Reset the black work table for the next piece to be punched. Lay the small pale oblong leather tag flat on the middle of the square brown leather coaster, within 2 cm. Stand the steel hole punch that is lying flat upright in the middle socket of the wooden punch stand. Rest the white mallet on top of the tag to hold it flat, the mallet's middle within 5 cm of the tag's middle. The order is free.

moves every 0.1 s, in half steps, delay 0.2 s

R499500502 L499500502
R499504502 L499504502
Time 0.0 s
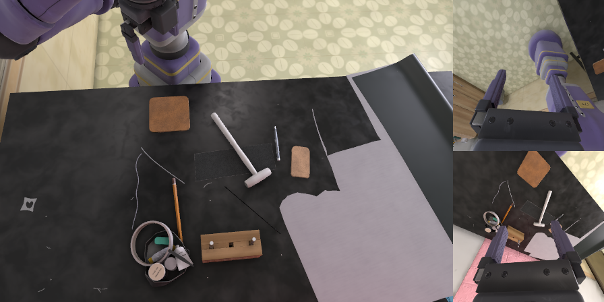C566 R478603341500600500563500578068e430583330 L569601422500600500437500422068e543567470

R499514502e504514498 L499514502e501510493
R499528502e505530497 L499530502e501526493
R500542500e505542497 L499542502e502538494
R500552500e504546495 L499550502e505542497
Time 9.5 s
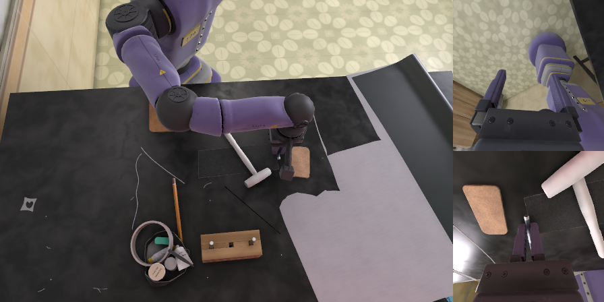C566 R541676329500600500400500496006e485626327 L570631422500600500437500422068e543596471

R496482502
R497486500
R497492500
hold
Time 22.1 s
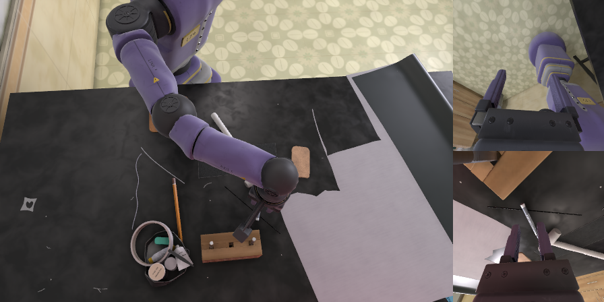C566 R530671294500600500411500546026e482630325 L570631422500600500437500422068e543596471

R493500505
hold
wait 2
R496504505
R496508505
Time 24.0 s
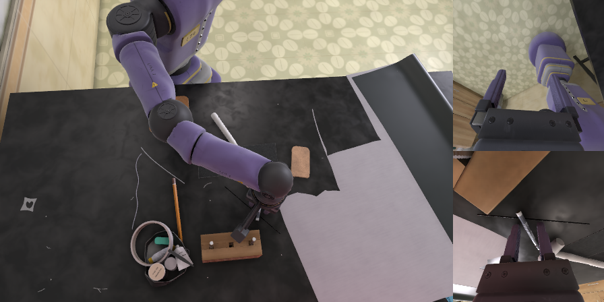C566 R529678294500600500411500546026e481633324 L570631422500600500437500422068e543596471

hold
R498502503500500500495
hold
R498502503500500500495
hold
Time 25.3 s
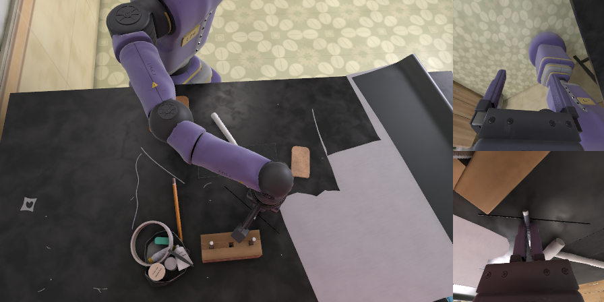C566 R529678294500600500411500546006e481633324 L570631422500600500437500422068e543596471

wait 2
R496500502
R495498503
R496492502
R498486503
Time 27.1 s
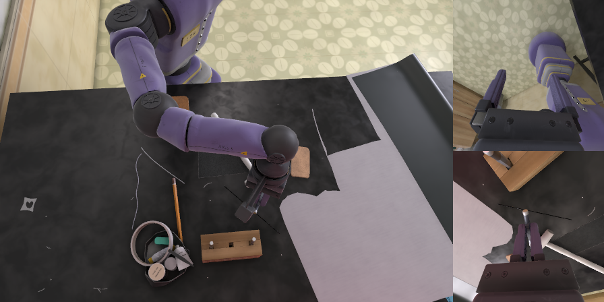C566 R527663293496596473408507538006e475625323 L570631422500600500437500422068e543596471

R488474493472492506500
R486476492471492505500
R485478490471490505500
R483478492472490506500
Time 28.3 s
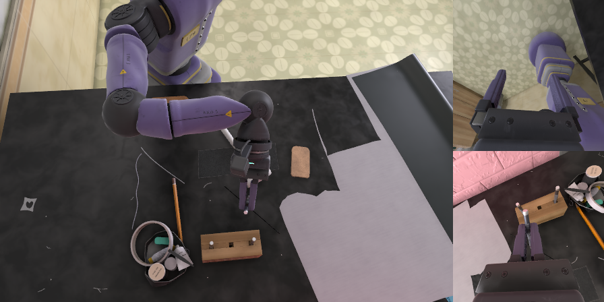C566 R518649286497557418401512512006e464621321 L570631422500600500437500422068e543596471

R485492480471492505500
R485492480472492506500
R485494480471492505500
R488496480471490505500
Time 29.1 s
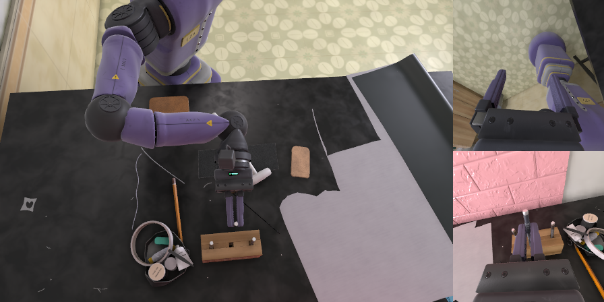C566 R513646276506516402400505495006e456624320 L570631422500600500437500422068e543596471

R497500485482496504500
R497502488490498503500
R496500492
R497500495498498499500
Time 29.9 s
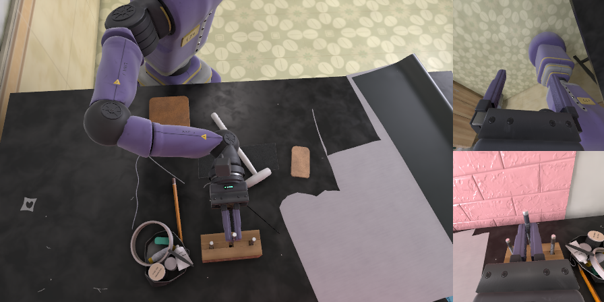C566 R512647271511500401401500489006e454627319 L569631422500600500437500422068e543596471

hold
hold
hold
R500498500
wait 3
R497498500
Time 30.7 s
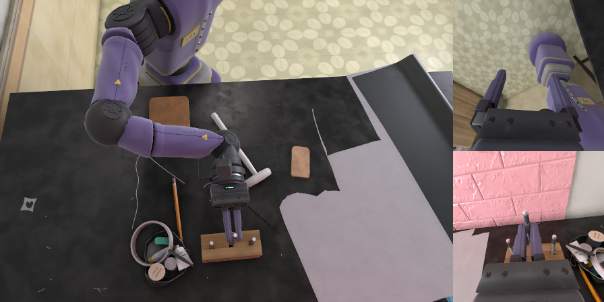C566 R513647270510500401401500490006e455627319 L570631422500600500437500422068e543596471

R497500500
R497504500502500501500
R497506500503500500500
R497506500503500500500
R497506500503502500500
R497508500
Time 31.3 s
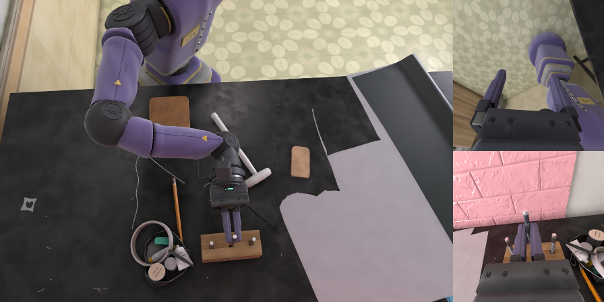C566 R512649270510502401401500490006e454627319 L570631422500600500437500422068e543596471

R499510502500500500500
R499510502
R498508503e506510499
R498508503e506510499
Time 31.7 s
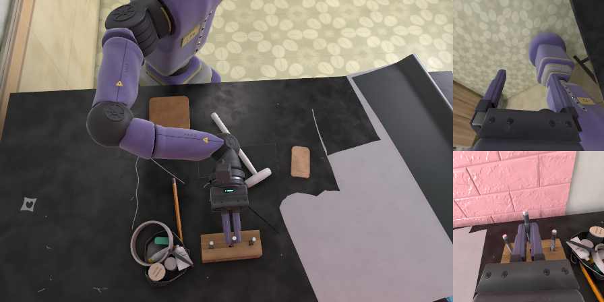C566 R512651270510503401400500490006e455628319 L570631422500600500437500422068e543596471

R499506502e506508499
hold
hold
hold
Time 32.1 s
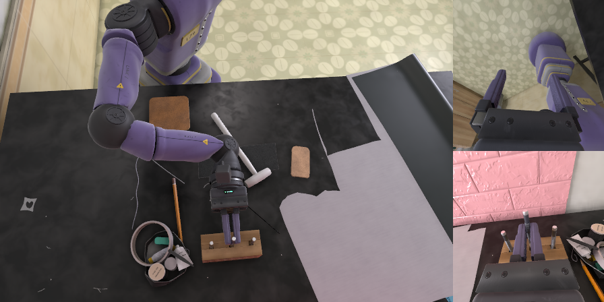C566 R512653270510503401400500490006e455630319 L570631422500600500437500422068e544596471

R496502502
R496508502
R499512502
R500516503
R499516504
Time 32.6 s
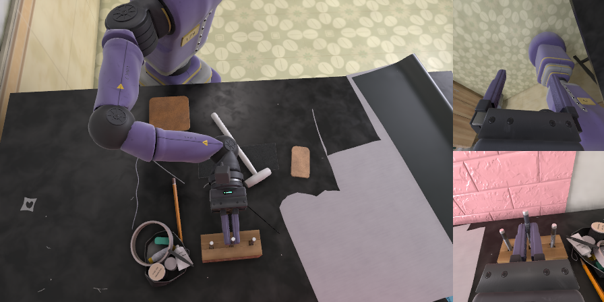C566 R512654270510503401400500490006e455630319 L569631422500600500437500422068e543596471

R498516503
R498514503
R499514504
R500512503
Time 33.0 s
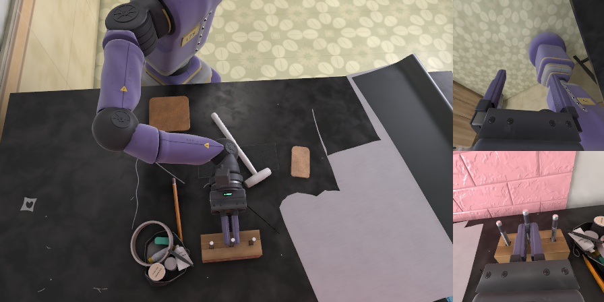C566 R512658270510503401400500490006e456632319 L570631422500600500437500422068e543596471

R499508502
R499508502502500501500
hold
hold
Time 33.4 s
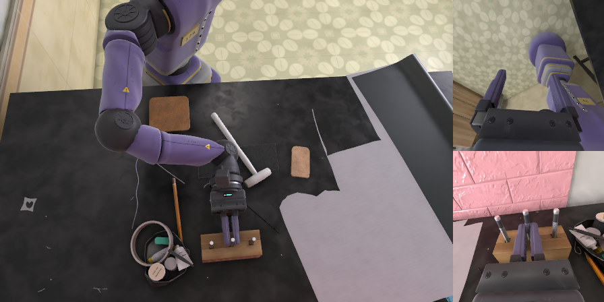C566 R512660271510502400400501490006e457633319 L569631422500600500437500422068e543596471

R497504500
R497504500503500500518
R497502500
hold
R498496503
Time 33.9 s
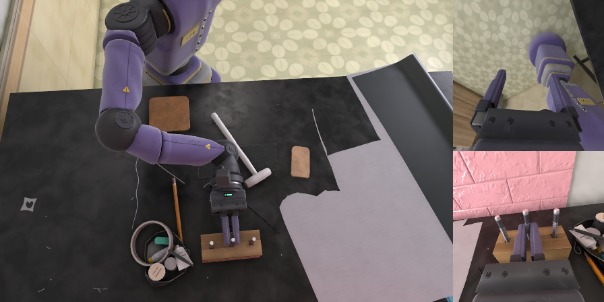C566 R512660271510502401400500490011e457633319 L570631422500600500437500422068e544596471

hold
hold
hold
R498498503
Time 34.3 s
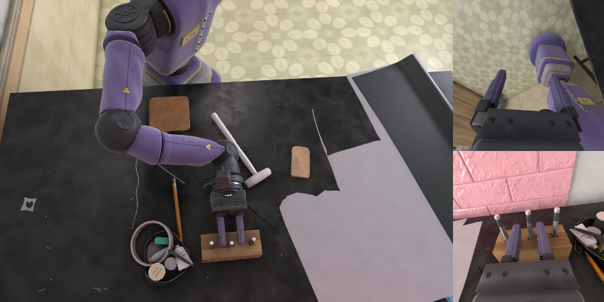C566 R512660270510503401400500490024e457633319 L570631422500600500437500422068e543596471

R497496508
R496494515
R497494520
R499490527
R501488534502500501500
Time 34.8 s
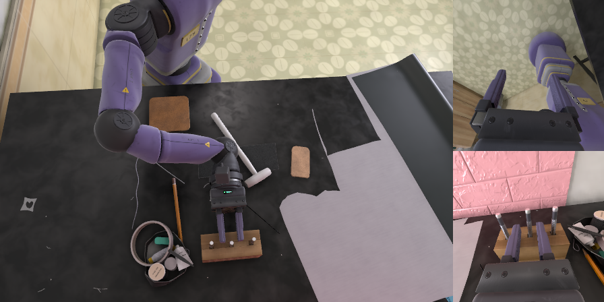C566 R512660273510503401400500490024e457633319 L570631422500600500437500422068e543596471

R508488539510500500500
R512488543520502500500
R514490547528504499500
R517490546534504499500
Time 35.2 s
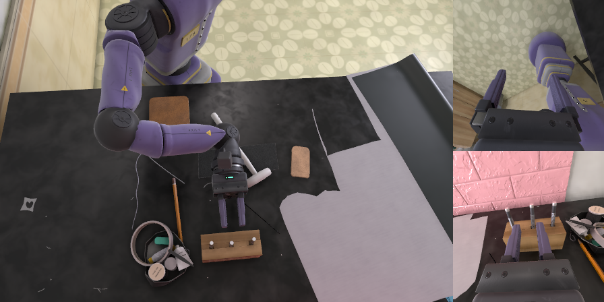C566 R513658280509508401400501491024e457632319 L569631422500600500437500422068e543596471

R525490545538504500500
R531492545538504500506e541476507
R532492543536504500500
R532494543536502500511
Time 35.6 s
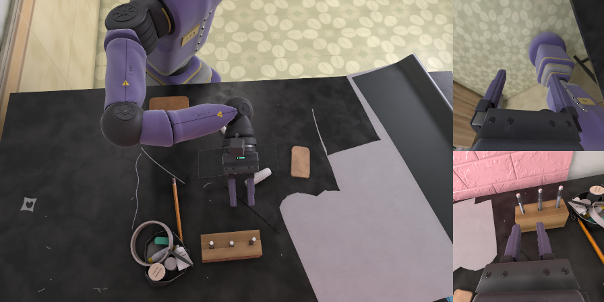C566 R518656290507534406400503494024e461628319 L570631422500600500437500422068e543596471

R533498542538502500500
R535500540538504500505
R535502540537504498500
R538504540537504498505
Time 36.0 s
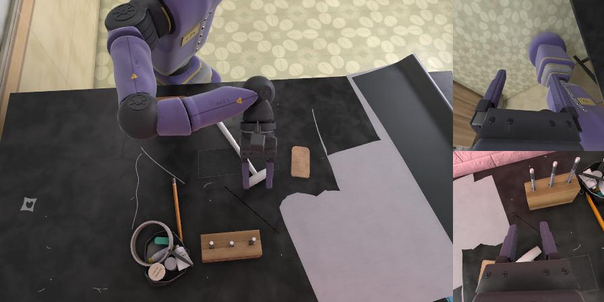C566 R526655299504559420400503497040e469624321 L570631422500600500437500422068e543596471

R540506537537504498500
R541510535536502500505
R541512535536502500500
R541512535537504498505
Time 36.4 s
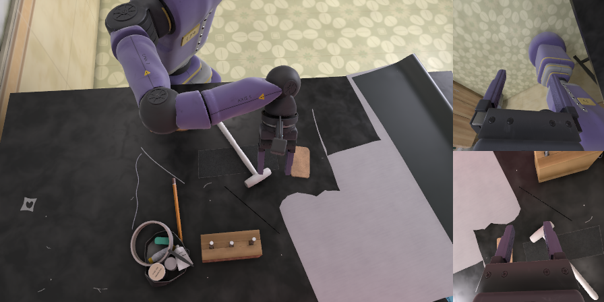C566 R535656308502579439400504502050e478623324 L570631422500600500437500422068e543596471

R538516532537504498500
R535518530537504498503
R532520528537504498500
R530524523537502498500
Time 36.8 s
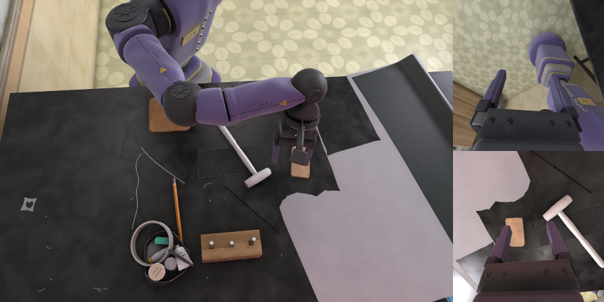C566 R545660315500593464400502506058e488625329 L570631422500600500437500422068e543596471

R528526519534502499500
R524528519532504498500
R516528515524504499500
R507526511513500500500
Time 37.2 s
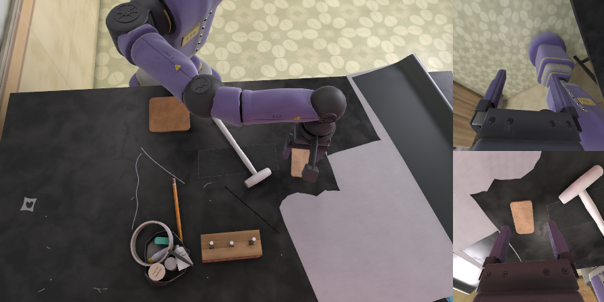C566 R552665320500600491400500509058e496627335 L570631422500600500437500422068e543596471

R502520507
R499514504
R496510502
hold
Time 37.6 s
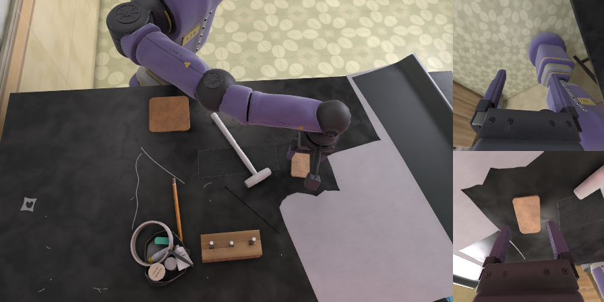C566 R555671322500600501400500509058e501630340 L570631422500600500437500422068e543596471

R493500502
hold
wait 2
R492506504
R492512507
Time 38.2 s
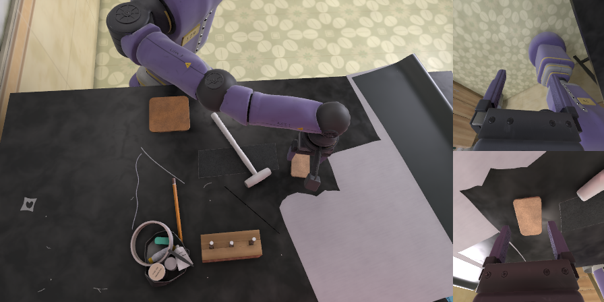C566 R555672322500600500400500509058e502630340 L570631422500600500437500422068e543596471

R493514505
R492518504501502498500
R492520504
R492516504
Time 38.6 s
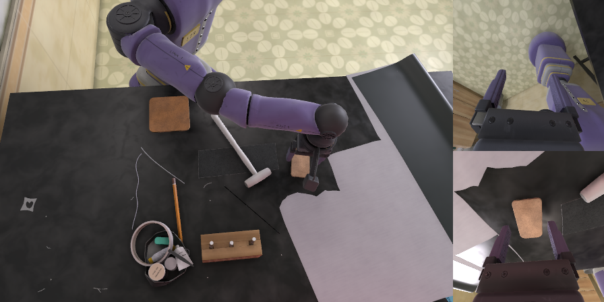C566 R555674322500600500400500509058e501632339 L570631422500600500437500422068e543596471

R493512505
R495508503
hold
hold
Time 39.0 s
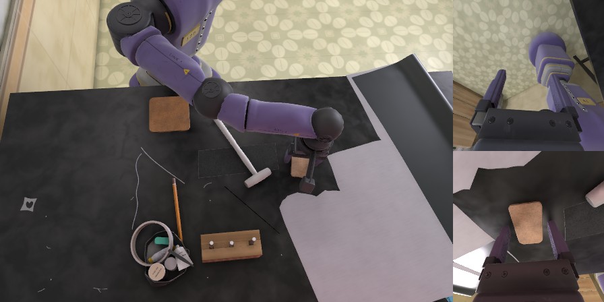C566 R555678323500600501401500510058e500634338 L570631422500600500437500422068e543596471

hold
R493500502500500500497
hold
R493500502498500499497
R495500503498500499497
hold
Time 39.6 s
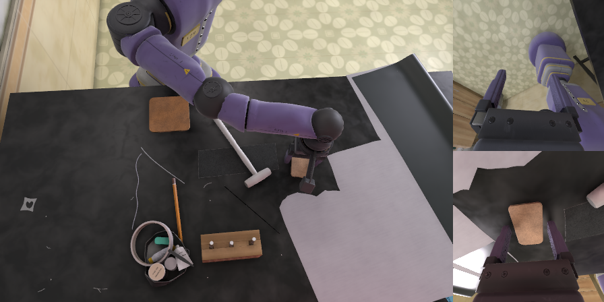C566 R555678323500600500400500510055e501634339 L570631422500600500437500422068e543596471

R495500503500500500497
hold
R496500502501500498497
hold
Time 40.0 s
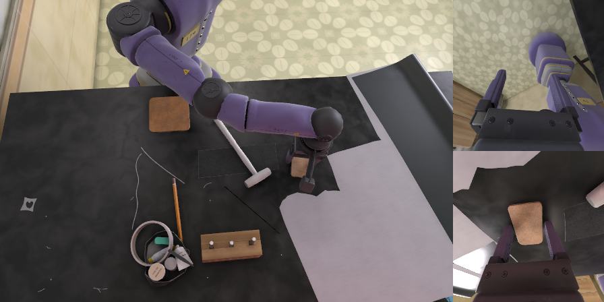C566 R555678323500600500400500510049e500634338 L570631422500600500437500422068e543596471

R493500502500500500497
hold
R493500502500500500497
hold
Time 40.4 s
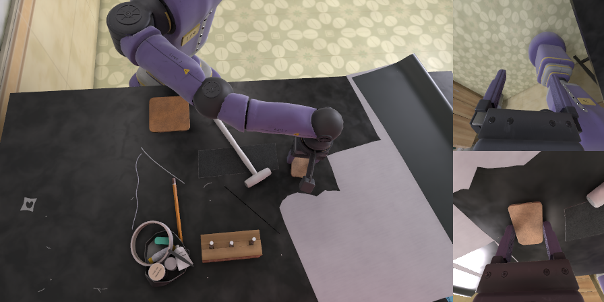C566 R555678323500600500400500510044e500634338 L570631422500600500437500422068e543596471

R494500501501500498497
R494500501501500498497
R493500502500500500497
R495500503500500500497
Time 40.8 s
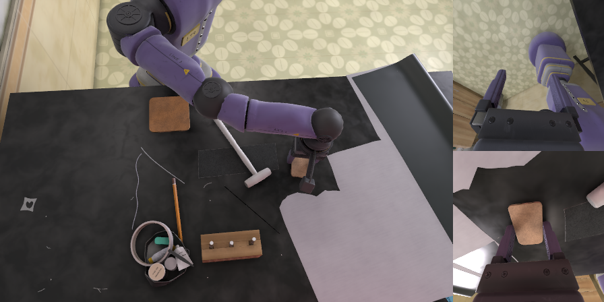C566 R555678323500600500400500510043e500634338 L570631422500600500437500422068e543596471

R495500503500502500497
hold
R493500502500500500497
R493498502
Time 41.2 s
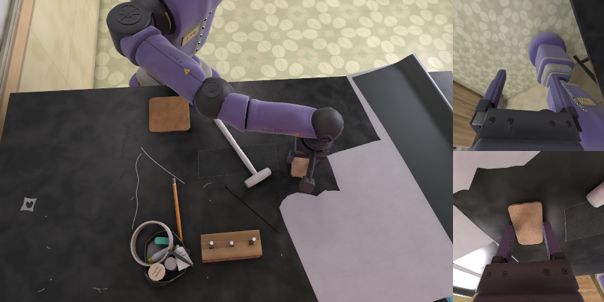C566 R555678323500600500401500511043e501634339 L570631422500600500437500422068e543596471

R493496502
R493494502
R493490502
R492488504
R491486505
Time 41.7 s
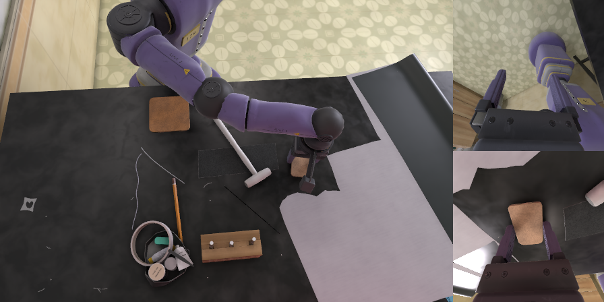C566 R555678323500600500401500510043e500634338 L570631422500600500437500422068e543596471

R488486506501502498500
R486486504501508498500
R485488506500512500500
R482488506500516500500
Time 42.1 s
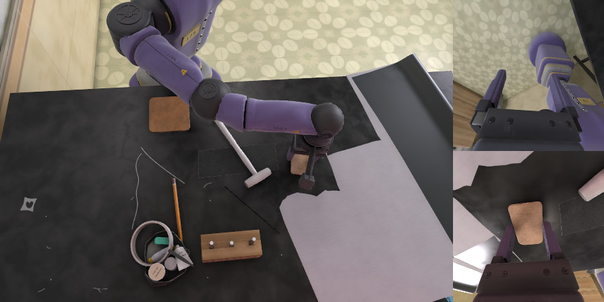C566 R554675323500600500401500512043e499633337 L570631422500600500437500422068e543596471

R479490507500518500500e487492487
R478492506500520500500
R477490507500520500500
R473490509500520500500
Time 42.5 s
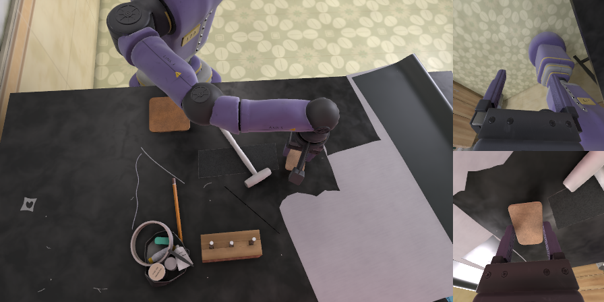C566 R551673324500600500403500524043e496632334 L570631422500600500437500422068e543596471

R470492509500518500500
R467494510502518501500
R466494511502520501500
R465494513500520500500
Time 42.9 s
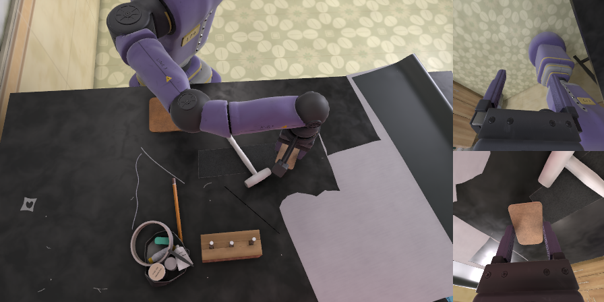C566 R546671326501600499408501538043e490632329 L570631422500600500437500422068e543596471

R460496515501518498500
R456498517503518500500
R452498516502518501500
R449498516502518501500
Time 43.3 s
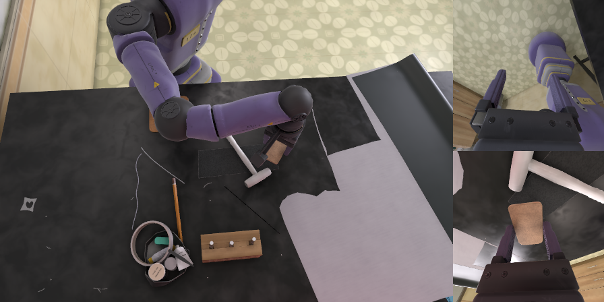C566 R538670329501600500414501552043e483633325 L570631422500600500437500422068e543596471

R450500514502516501500
R457500512502514501500
R469500511502510501500
R480500510500506500500
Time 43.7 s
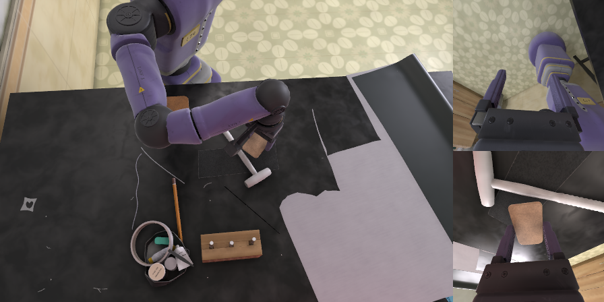C566 R528670332501600500422501562043e474634321 L570631422500600500437500422068e543596471

R488500506
hold
R496498502502500501500
hold
